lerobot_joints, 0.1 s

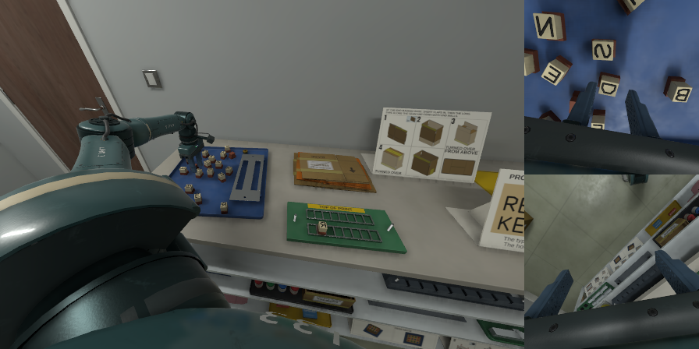R joints -4 110 27 126 -61 96 -137, 306 -329 1148, 0 0 -100, 0 100 0, 110. L joints 82 83 -98 52 -81 77 -91, 347 705 923, 0 0 -100, -86 -52 0, 40. Torso joints 430. Base. Head 44 38. Camera 91 60 1371, 57 55 -61, 70 -72 0
{"right_j1.pos": -4.1, "right_j2.pos": 109.5, "right_j3.pos": 27.3, "right_j4.pos": 125.8, "right_j5.pos": -60.8, "right_j6.pos": 95.8, "right_j7.pos": -137.1, "right_grip.pos": 100, "left_j1.pos": 82.2, "left_j2.pos": 82.8, "left_j3.pos": -98.0, "left_j4.pos": 52.0, "left_j5.pos": -81.2, "left_j6.pos": 77.0, "left_j7.pos": -90.6, "left_grip.pos": 36, "t1.pos": 430.3, "forward.pos": 0.0, "left.pos": 0.0, "turn_left.pos": 0.0, "pan.pos": 44.0, "tilt.pos": 37.9}

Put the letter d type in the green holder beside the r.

{"right_j1.pos": -4.1, "right_j2.pos": 109.5, "right_j3.pos": 27.3, "right_j4.pos": 125.8, "right_j5.pos": -60.8, "right_j6.pos": 95.9, "right_j7.pos": -137.1, "right_grip.pos": 100, "left_j1.pos": 80.0, "left_j2.pos": 81.0, "left_j3.pos": -98.5, "left_j4.pos": 49.1, "left_j5.pos": -79.1, "left_j6.pos": 75.2, "left_j7.pos": -92.2, "left_grip.pos": 36, "t1.pos": 430.2, "forward.pos": 0.0, "left.pos": -0.1, "turn_left.pos": 0.0, "pan.pos": 43.9, "tilt.pos": 37.9}
